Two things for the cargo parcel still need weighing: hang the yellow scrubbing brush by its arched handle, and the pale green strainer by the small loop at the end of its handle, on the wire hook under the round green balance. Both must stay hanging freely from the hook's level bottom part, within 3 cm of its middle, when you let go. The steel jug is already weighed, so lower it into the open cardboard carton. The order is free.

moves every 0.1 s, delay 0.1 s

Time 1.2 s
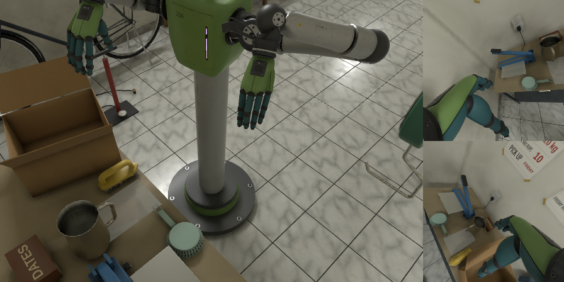C548 R424633446500600500471500404096t515488623i521606624m504606625r487607622l472604602e379620526 L524653418500600500531500595096t515512623i521394624m504394625r487393622l472396602e610634460

hold
L500500499
L499502496500500501500
L498506492500501502500
L497511486501502502500
L495517481501503503500
L493522477501503504500
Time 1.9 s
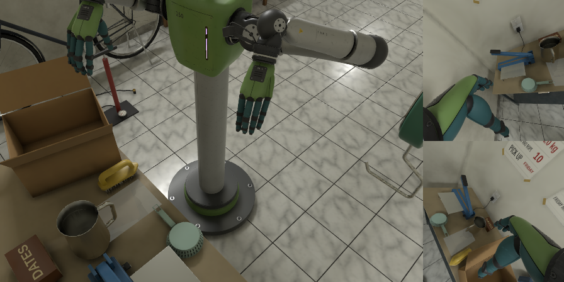C548 R424633446500600500471500404096t515488623i521606624m504606625r487607622l472604602e379620526 L523655414498600501532500595096t515512623i521394624m504394625r487393622l472396602e609638458

L490528473501504504500
L487535472502505503500
L483542471502506503500
L478548472501506503500e481545484
L472553475500507502500e476551484
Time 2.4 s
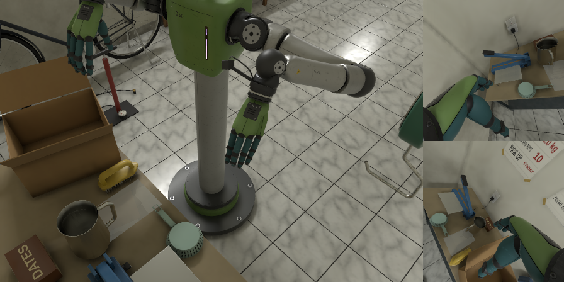C548 R424633446500600500471500404096t515488623i521606624m504606625r487607622l472604602e379620526 L518670401492600504539499592096t515512623i521394624m504394625r487393622l472396602e604658449

L467558480500508501500e472550486
L463560486500509499500e469548489
L458561493499510499500e465547492
L454560499498511498500e464544495
L451558506498512498500e462541497
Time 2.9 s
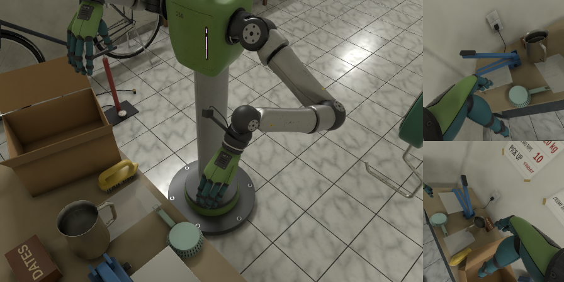C548 R424633446500600500471500404096t515488623i521606624m504606625r487607622l472604602e379620526 L498704390492599507555498584096t515512623i521394624m504394625r487393622l472396602e588685442

L451552511497512498500e462537500
L453546514496512498500e464532502
L456540517496511498500e466527504
L461532518497510498500e470522504
L467526517497509498500e475518505
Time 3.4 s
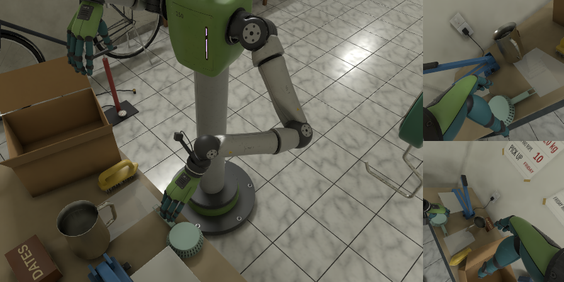C548 R424633446500600500471500404096t515488623i521606624m504606625r487607622l472604602e379620526 L472732396498600504572499569096t515512623i521394624m504394625r487393622l472396602e567705442

L473520515497507499500
L482513511498505499500
L490506506499503500500
L496502502
hold
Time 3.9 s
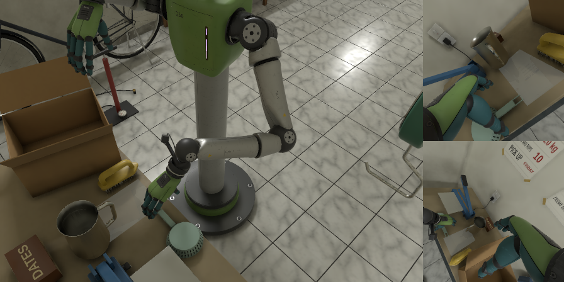C548 R424633446500600500471500404096t515488623i521606624m504606625r487607622l472604602e379620526 L459741403500600500580500560096t515512623i521394624m504394625r487393622l472396602e557711444

hold
L500507500t500498501i500502501m500503500r500503500l500502501
L501516501t500492501i500508501m500508500r500508500l500506503
L501527501t500489501i500511501m500512500r500512500l500508504
L500534500t500487500i500513500m500512500r500512500
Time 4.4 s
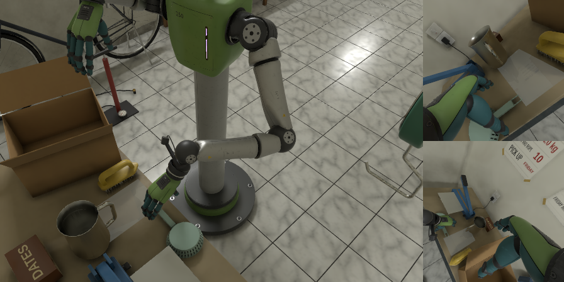C548 R424633446500600500471500404096t515488623i521606624m504606625r487607622l472604602e379620526 L459744403500600500580500560096t515511624i521396625m504396625r488395622l472397603e558712445

L500535501t500488500i500511500m500512500r500512500l501505502
L500531502t500488500i500511500m500512500r500512500l501507503
L500522502t500493500i500511500m500512500r500512500l500512503
L499513501t500494500i500504500m500505500r500505500l500510502
Lt500496500i500504500m500504500r500504500
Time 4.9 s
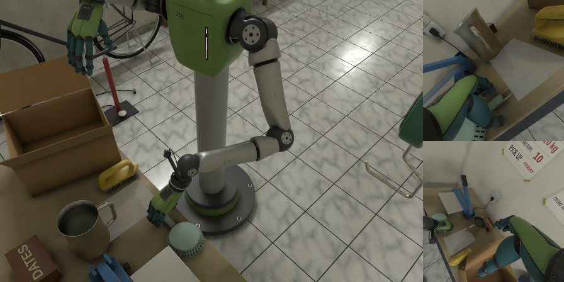C548 R424633446500600500471500404096t515488623i521606624m504606625r487607622l472604602e379620526 L459761403500600500580500560058t515490624i521418626m504417625r488417622l472411609e557716450

Lt500496500l500503500
L500500500t500497500
Lt501485498i500509499m500505499
Lt500497500i500503500m500503500r500503500l500503500
Lt500497500i500505500m500505500r500505500
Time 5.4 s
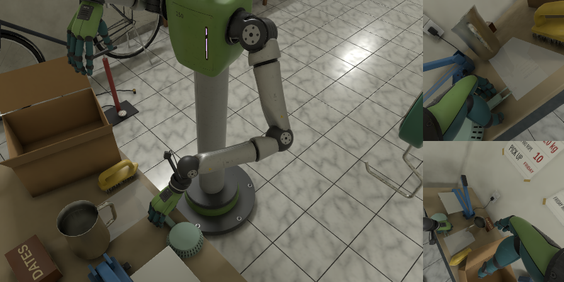C548 R424633446500600500471500404096t515488623i521606624m504606625r487607622l472604602e379620526 L459763403500600500580500560044t515482624i521424625m504422625r488421622l472418610e557717450

Lt499499501i500504500m500504500r500505500l500503500
Li500505500m500505500r500505500l500503500
Lt500497500i500505500m500505500r500505500l500503500
Lt500496500i500504500m500504500r500505500l500503500
Lt500496500i500505500m500505500r500505500l500503500
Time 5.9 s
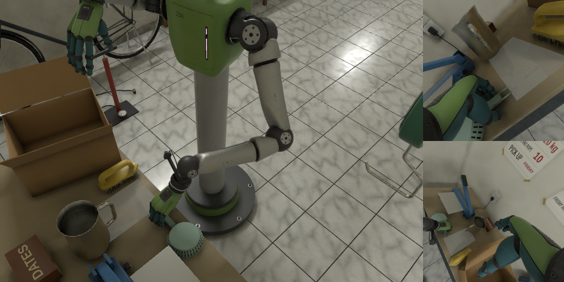C548 R424633446500600500471500404096t515488623i521606624m504606625r487607622l472604602e379620526 L459763403500600500580500560032t515477624i521431625m504430625r488428622l472423610e557717450

Lt500496500i500505500m500505500r500505500l500503500
Lt500496500i500505500m500505500r500505500l500504500
Lt500496500i500505500m500505500r500505500l500504500
Lt500496500i500505500m500505500r500505500l500504500
Lt500501500i500501500m500505500r500505500l500505500
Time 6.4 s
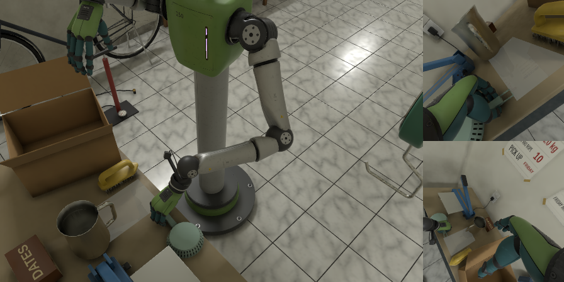C548 R424633446500600500471500404096t515488623i521606624m504606625r487607622l472604602e379620526 L459763403500600500580500560019t515472625i521438626m504437625r488436622l472429610e557717450

Lm500505500r500505500l500506500
L500496499t501483495i500509497m500503498r500506500l500509500
L500490499t503466487i499517494m500505497l501510500
L500481501t505456478i499523490m500509495r501506497
L501472503t505459479r501508496
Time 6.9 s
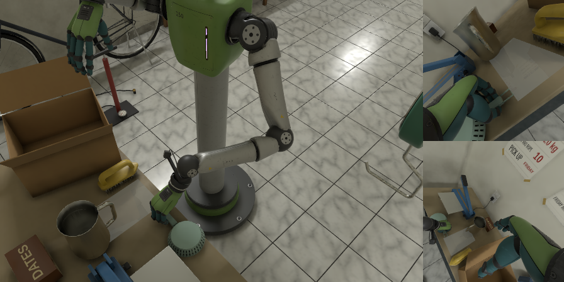C548 R424633446500600500471500404096t515488623i521606624m504606625r487607622l472604602e379620526 L459761403500600500580500560015t516470624i521440626m504440625r487442623l472440610e557716449

L503465504i501526489m501511495
L503463505t502462480i504529487r500503499
L502471505t500463481m501511495
L502480502
L501490500
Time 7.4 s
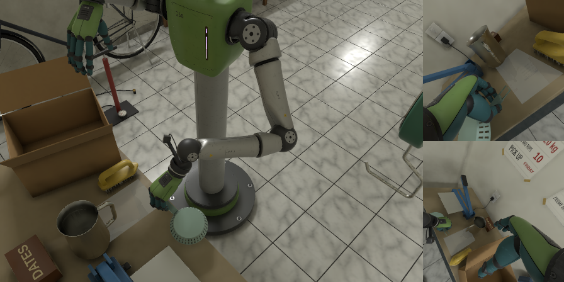C548 R424633446500600500471500404096t515488623i521606624m504606625r487607622l472604602e379620526 L460744406500600500580500560013t518467624i522438626m504440626r488446621l473443610e559712446

L500497500
hold
hold
L503499500499498500500
L507496499498495501500t500462481i497528487m501513493
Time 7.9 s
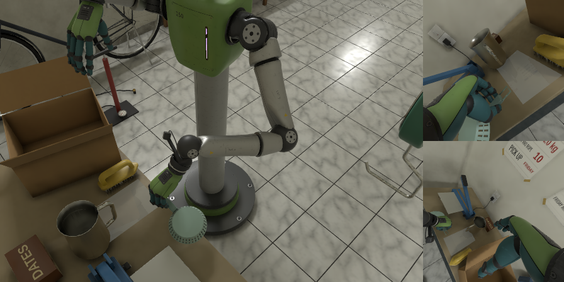C548 R424633446500600500471500404096t515488623i521606624m504606625r487607622l472604602e379620526 L460741406500600500580500561013t518467624i522438626m503440626r488446621l473443610e559712445

L512493498497491503500
L518489497495487505500
L525485496494483506500
L530482495493480507500
L530481493492479507500
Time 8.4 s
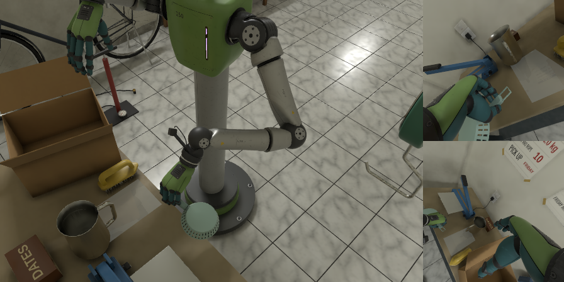C548 R424633446500600500471500404096t515488623i521606624m504606625r487607622l472604602e379620526 L470735404492599491562512577013t517468624i522439626m504440625r487445621l473443610e567712449

L528481491492478508500t500462481i497527487
L528481486492477508500
L526481482492478508500
L523481479492477508500
L522481479492477507500
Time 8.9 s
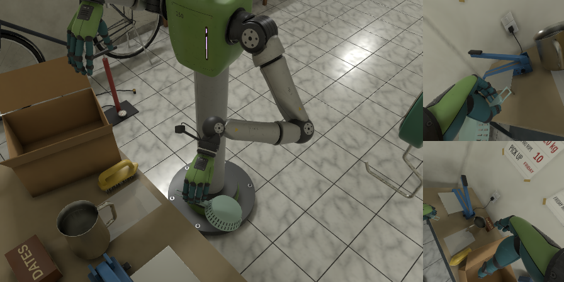C548 R424633446500600500471500404096t515488623i521606624m504606625r487607622l472604602e379620526 L484725397485595473527530591013t516468624i522439626m504440625r487445621l473443610e575715457

L522481481492478507500e492508504
L523481483492477508500e491507503
L525481485492477508500
L526479487492477507500
L527479490492477507500
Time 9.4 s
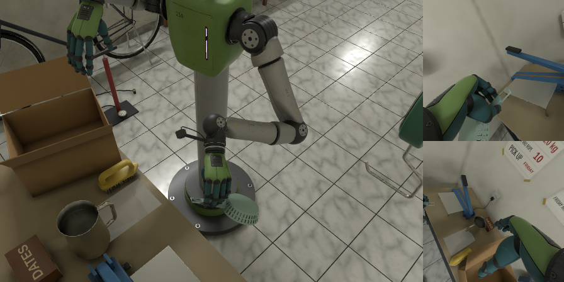C548 R424633446500600500471500404096t515488623i521606624m504606625r487607622l472604602e379620526 L499713386488586451477545586013t516468624i522439626m504440625r487445621l473443610e571719460

L529479493492477508500
L529480495492477508500
L529479495492477507500e489502496
L531479496492478507500e489501496
L534478498492477508500e479510504
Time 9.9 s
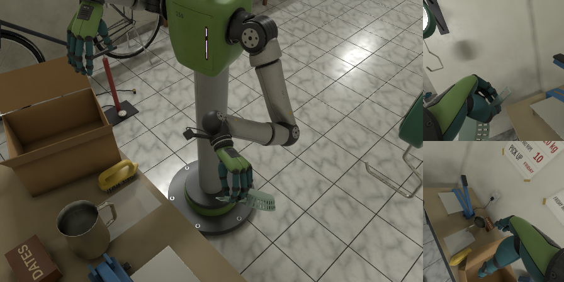C548 R424633446500600500471500404096t515488623i521606624m504606625r487607622l472604602e379620526 L516701382500576435437550559013t516468624i522439626m504440625r487445621l473443610e565722461

L536478502492477508500e466517511
L537477505492477508500e459518513
L539477506492477508500e454514510
L539477506492477507500e452508505
L539477510493477507500e454503501
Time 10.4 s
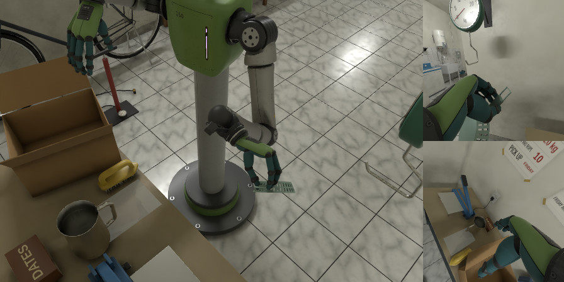C548 R424633446500600500471500404096t515488623i521606624m504606625r487607622l472604602e379620526 L537688384518567428412543518013t516468624i522439626m503440625r487445621l473443610e548730465

L540476515492477508500e462497495
L542476519492477508500t499462481i498528487m501514493r501503499e471493490
L544476521492477507500e483490485
L542476523493477507500e491487481
L541476524493478507500e484485480
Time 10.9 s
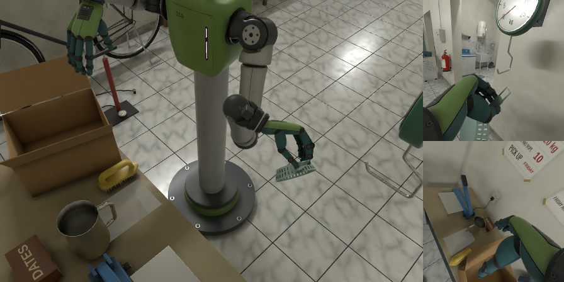C548 R424633446500600500471500404096t515488623i521606624m504606625r487607622l472604602e379620526 L561675394540561431408529472013t514468624i520439626m503440626r488444621l473443610e530728462

L538481520494481507500e487485482
L535487513495485505500e497487483
L532493502496489503500e498489487
L526498494497492502500e493490490
L519501490t502463482i500527487m502514492r500503499e496493493
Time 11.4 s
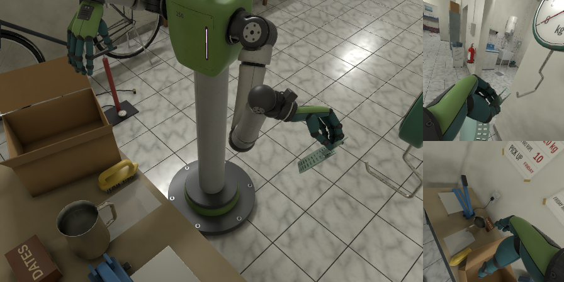C548 R424633446500600500471500404096t515488623i521606624m504606625r487607622l472604602e379620526 L581668401553559439418515444013t514468624i520440626m503440626r488444621l473443610e526721453

L514503489e502497495
L509502490500500500500e504498496
L505501493
Lt502462481
hold
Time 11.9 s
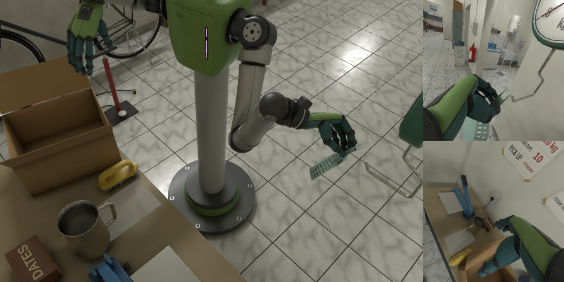C548 R424633446500600500471500404096t515488623i521606624m504606625r487607622l472604602e379620526 L587669396554559440419514443013t514469624i521440626m505440625r487444622l473443610e526719450

hold
L502501497501498502500
L504503494502495504500e489489490
L506504489503491506500e482481484
L507504486503489508500e486476480
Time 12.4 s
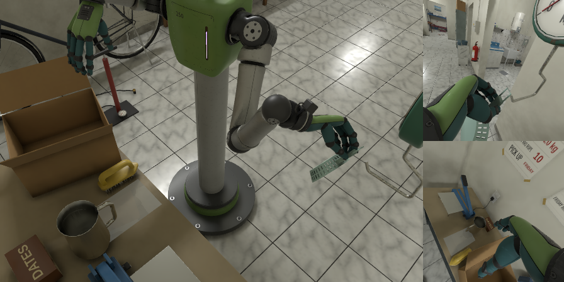C548 R424633446500600500471500404096t515488623i521606624m504606625r487607622l472604602e379620526 L588670395554562444422512439013t514469624i521440626m505440625r487443622l473443610e524717448

L508506486503489507500t504461481r501505498e488477482
L509507488502492505500e488481487
L507509491501496503500e493491495
L505511493500499500500
L505512493498500498500
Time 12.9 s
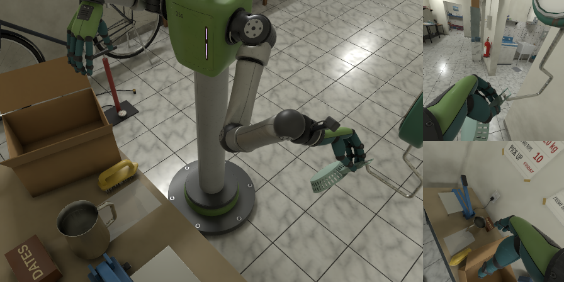C548 R424633446500600500471500404096t515488623i521606624m504606625r487607622l472604602e379620526 L592674389555570454431507428013t514469624i521440626m505440625r488444622l473443610e518707440

L505511494496500497500
L506511493494500495500
L509510491492500492500
L511508489490500490500
L512506488488500490500
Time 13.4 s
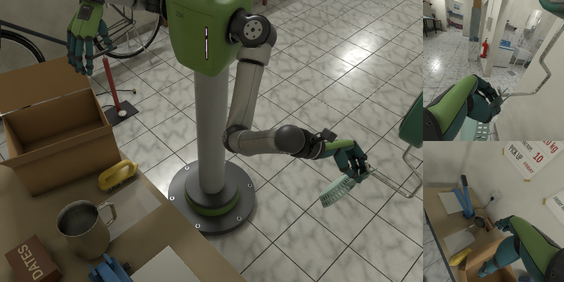C548 R424633446500600500471500404096t515488623i521606624m504606625r487607622l472604602e379620526 L597680384562558447432507427013t514469624i521440626m505440625r488444622l473443610e520713445

L513505486488500490500
L514504485489501490500
L516504484491501491500
L516504484492500493500t505461481
L514504485493500494500
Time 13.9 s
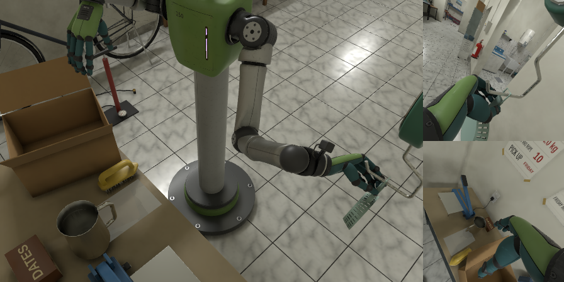C548 R424633446500600500471500404096t515488623i521606624m504606625r487607622l472604602e379620526 L605681375570534438432505426013t514469624i521440626m505440625r488444622l473443610e529719449

L511503486495500495500
L507503491497500497500
L504503497
hold
hold
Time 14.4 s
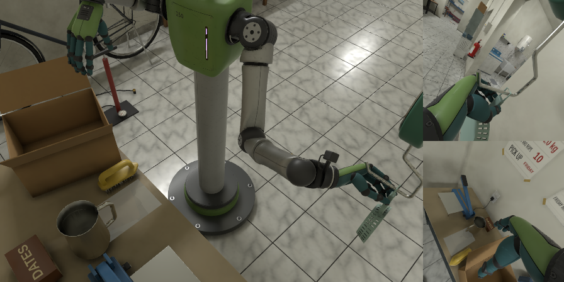C548 R424633446500600500471500404096t515488623i521606624m504606625r487607622l472604602e379620526 L610683370572525436433504426013t515469624i521440626m505440625r488444622l473443610e534719449

hold
L500501500t502479493i499514495m500507497r500502500
L500503499t499500500i500501500m500501500r500501500
L500503499t500501500i500499500m500499500r500499500l500499500
L499502500t500501500i500498500m500498500r500497500l500498500
L497502504t500500499i500498499m500498499r500496500l500497500
L493503508t500501500i500498500m500497500r500496500l500496500
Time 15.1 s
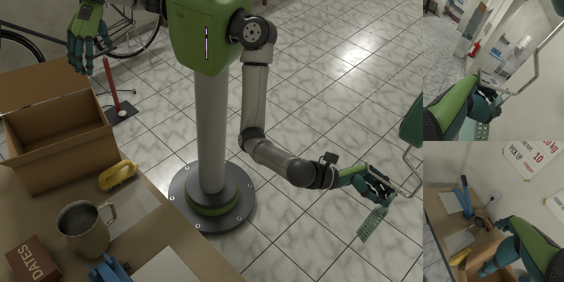C548 R424633446500600500471500404096t515488623i521606624m504606625r487607622l472604602e379620526 L610684370572526436433504426018t515472625i521438626m505438626r488444622l473443610e534719449

L486503514t500507500i500492500m500492500r500488500l499488500
L480502521499500499500t500511500i500488500m500487500r500488500l500484500
L474500526500501499500t500513500i500486500m499486500r500484500l500486500e495516523
L469496527500502499500r500488500l500487499e511518525
L465487520500505497500t500504500e514514520
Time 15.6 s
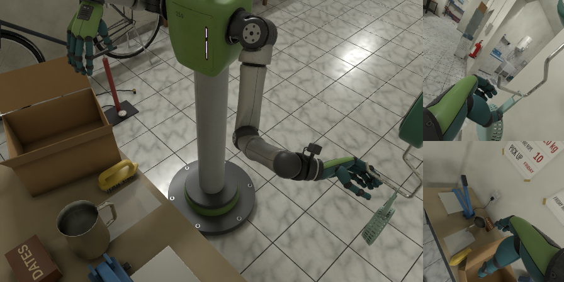C548 R424633446500600500471500404096t515488623i521606624m504606625r487607622l472604602e379620526 L601685379572525435432504427041t515482624i521426626m505425625r488428622l472426610e530725457

L462476512500509495500e505508512
L464466499500514494500l500499500
L467457488501517492500
L470450480501518490500e494489484
L468445478500519490500
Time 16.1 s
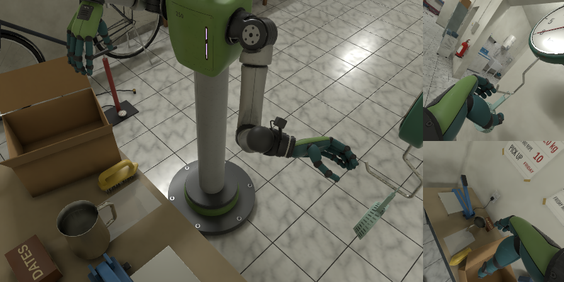C548 R424633446500600500471500404096t515488623i521606624m504606625r487607622l472604602e379620526 L581670382559519422419512442050t515486624i521421626m504421625r488420622l472418609e532728461

L466443481499519488500
L465445485499519486500
L464446488499518484500e509484480
L464447491499516483500e513483480
L461447494499514480500e513483480
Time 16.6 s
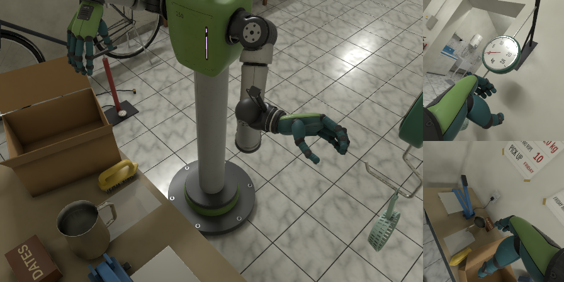C548 R424633446500600500471500404096t515488623i521606624m504606625r487607622l472604602e379620526 L561639372532508406410532472050t515486624i521421626m504421625r488420622l472418609e532719450

L458449499498513479500e512483482
L457450503497513478500e514481482
L458453506497512477500e516480482
L456456510497511475500e517478483
L452459513497510474500e518476483
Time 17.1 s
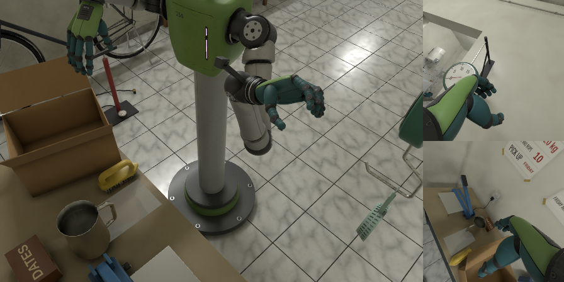C548 R424633446500600500471500404096t515488623i521606624m504606625r487607622l472604602e379620526 L538611371510497401425566491050t515486624i521421626m504421625r488420622l472418609e538708439

L450465513497509474500e517475484
L449471512497508473500e517474485
L449477511497507472500e518473486
L449482510497507472500e518472487
L448491509498507472500e516474489
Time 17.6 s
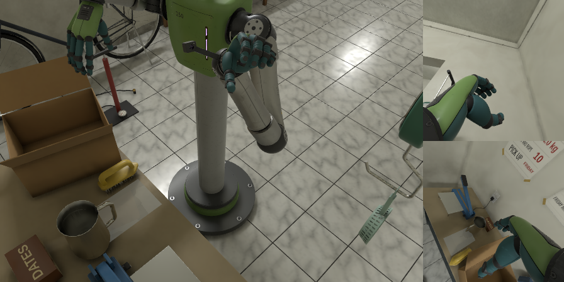C548 R424633446500600500471500404096t515488623i521606624m504606625r487607622l472604602e379620526 L510592378492492401466594496050t515486624i521421626m504421625r488420622l472418609e547694430

L447500507499506472500e514475491
L448507505499506472500e514476492
L451513503500506473500e512477494
L450520502502507473500
L449526501504508472500
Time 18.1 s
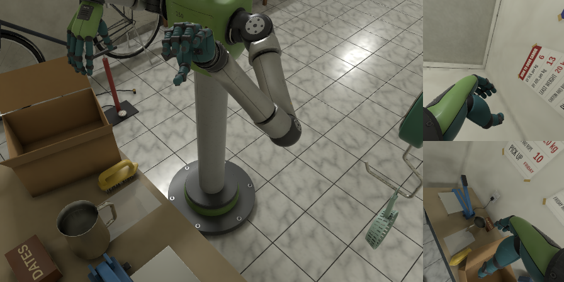C548 R424633446500600500471500404096t515488623i521606624m504606625r487607622l472604602e379620526 L481592381479498402517598495050t515486624i521421626m504421625r488420622l472418609e553681425

L449534499505508473500
L449541498505508473500
L452548499506509474500
L456554502508509475500
L461556503509510476500e495488497
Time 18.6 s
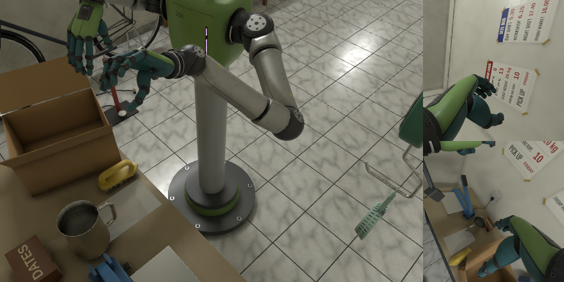C548 R424633446500600500471500404096t515488623i521606624m504606625r487607622l472604602e379620526 L452613381470520407563577496050t515486624i521421626m504421625r488420622l472418609e552671422

L462558504509511476500e493488497
L465558506509511477500e489490497
L467558510510511478500
L472558512511512479500
L476558514512513479500
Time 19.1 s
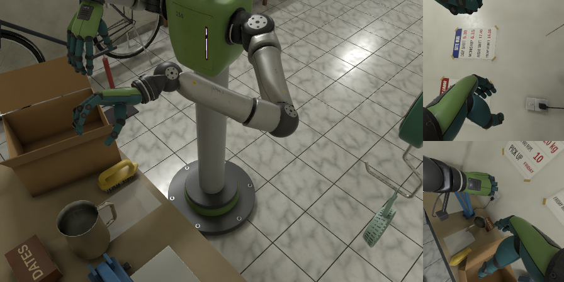C548 R424633446500600500471500404096t515488623i521606624m504606625r487607622l472604602e379620526 L432645385468548419589544491050t515486624i521421626m504421625r488420622l472418609e547666421

L479558516512514480500
L481557520512514481500
L484559523513515481500
L487559525514515481500
L490558528514516483500
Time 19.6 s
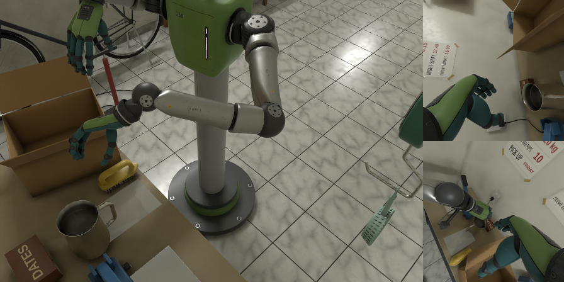C548 R424633446500600500471500404096t515488623i521606624m504606625r487607622l472604602e379620526 L420679396473576441595512472050t515486624i521421626m504421625r488420622l472418609e537666420

L493555532514517484500
L495551535515517485500
L496549536516518486500
L498549538517518487500e476517508
L500547539516518488500e477518510
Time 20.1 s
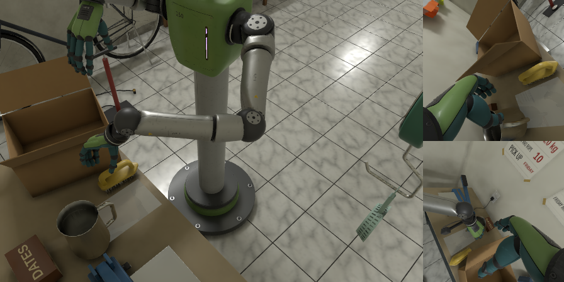C548 R424633446500600500471500404096t515488623i521606624m504606625r487607622l472604602e379620526 L417710415485595471582496443050t515486624i521421626m504421625r488420622l472418609e525674423

L501539535514516490500e479517510
L502531529512513492500
L502521519508509494500
L501513512505505496500
L501506506
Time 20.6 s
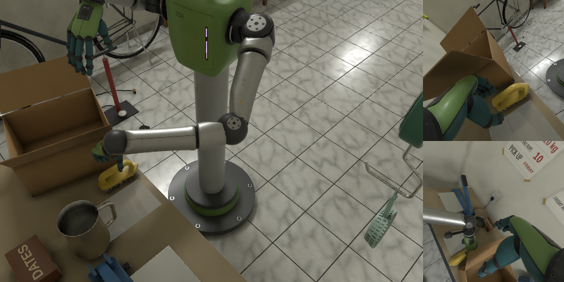C548 R424633446500600500471500404096t515488623i521606624m504606625r487607622l472604602e379620526 L418729433498600498563499423050t515486624i521421626m504421625r488420622l472418609e514683428

hold
L500500500500500500500
hold
hold
hold
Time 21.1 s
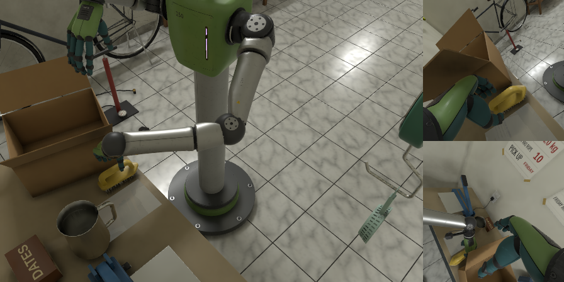C548 R424633446500600500471500404096t515488623i521606624m504606625r487607622l472604602e379620526 L418731435500600500562500421050t515486624i521421626m504421625r488420622l472418609e513683428

hold
hold
hold
hold
hold
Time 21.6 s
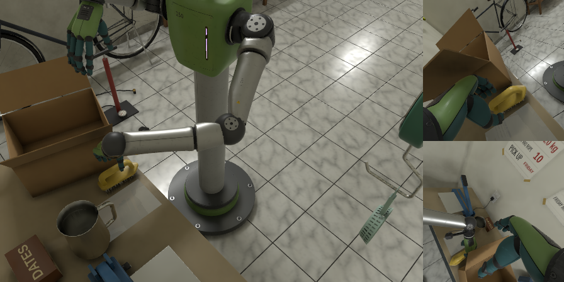C548 R424633446500600500471500404096t515488623i521606624m504606625r487607622l472604602e379620526 L418731435500600500562500422050t515486624i521421626m504421625r488420622l472418609e513683428

hold
hold
hold
hold
L500501500
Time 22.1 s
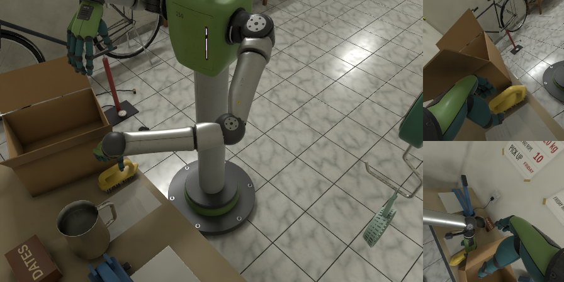C548 R424633446500600500471500404096t515488623i521606624m504606625r487607622l472604602e379620526 L418731435500600500562500422050t515486624i521421626m504421625r488420622l472418609e513683428

L498505503
L494511508
L489519512
L486525514
L488528512
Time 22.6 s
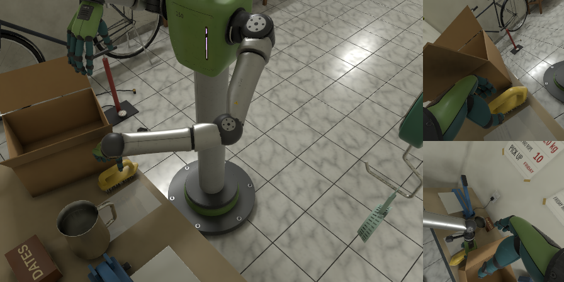C548 R424633446500600500471500404096t515488623i521606624m504606625r487607622l472604602e379620526 L416736438500600500562500422050t515486624i521421626m504421625r488420622l472418609e510686430

L492526508
L497519504
L499511502
L501505500
hold
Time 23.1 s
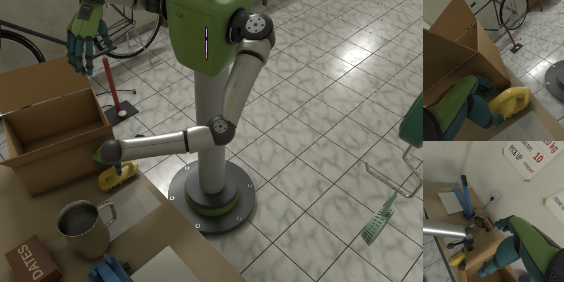C548 R424633446500600500471500404096t515488623i521606624m504606625r487607622l472604602e379620526 L412747442500600500562500421050t515486624i521421626m504421625r488420622l472418609e506691434

L500500500
hold
hold
hold
hold
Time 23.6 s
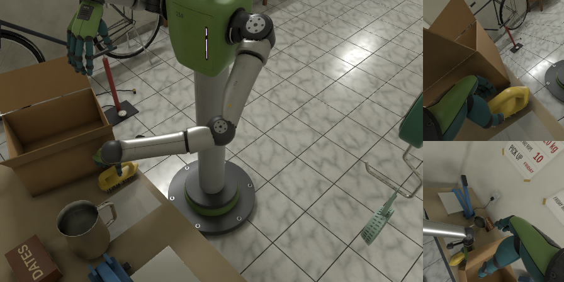C548 R424633446500600500471500404096t515488623i521606624m504606625r487607622l472604602e379620526 L412748442500600500562500422050t515486624i521421626m504421625r488420622l472418609e506692435

Lt500498500i500502500m500502500r500502500l500502500
Lt500492500i500508500m500507500r500507500l500508500
Lt500488500i500513500m500512500r500512500l500512500
Lt500488500i500513500m500512500r500512500l500512500
Lt500489500i500507500m500511500r500511500
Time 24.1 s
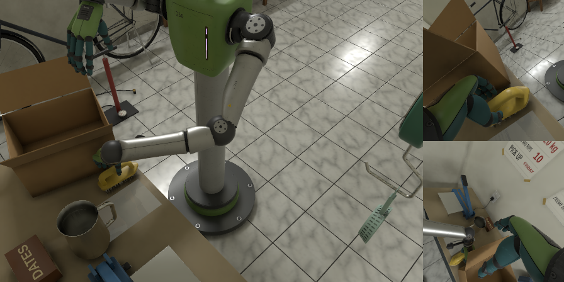C548 R424633446500600500471500404096t515488623i521606624m504606625r487607622l472604602e379620526 L412748442500600500562500422036t515479624i521429626m504428625r488427622l472426609e506692435

Lt500497500i500505500m500505500r500505500l500505500
Lt500499499i500504499m500500499r500506500l500506500
Lt501493498i499507498m500500499
Lt501486496i499508497m500502498
Lt501483495i499508497r500503499
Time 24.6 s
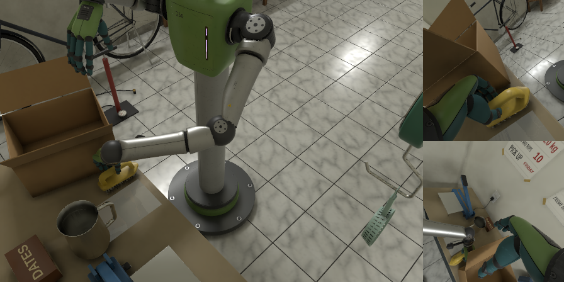C548 R424633446500600500471500404096t515488623i521606624m504606625r487607622l472604602e379620526 L412748442500600500562500422023t515474624i521436626m504436625r488438622l472437609e506692435

Lt501483495i500509497m500504499l501502500
L501496500t501484496
L502491499i500511497
L504482495e504489493
L507474491
